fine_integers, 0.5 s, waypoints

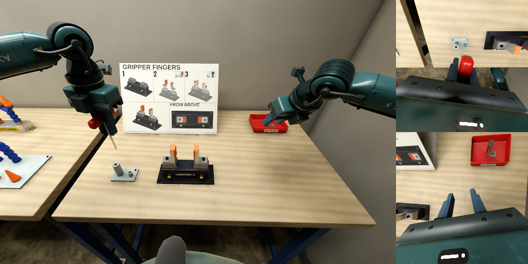R 504 -306 169, 53 6 -85, 9 -100 -1, 38. L 485 183 200, -2 0 -100, -38 -93 0, 17. Base. Head -8 39. Camera 114 -11 468, 77 -10 -63, -13 -99 0
50430,-30590,16917,-29798,-1367,-8576,3776,48463,18340,20029,30821,-6047,-290,1735,0,0,0,-1317,6810

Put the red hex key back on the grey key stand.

50444,-30595,16942,-29804,-1365,-8580,3775,48674,20793,14958,31371,-2206,-287,0,3,2,0,-1344,6789
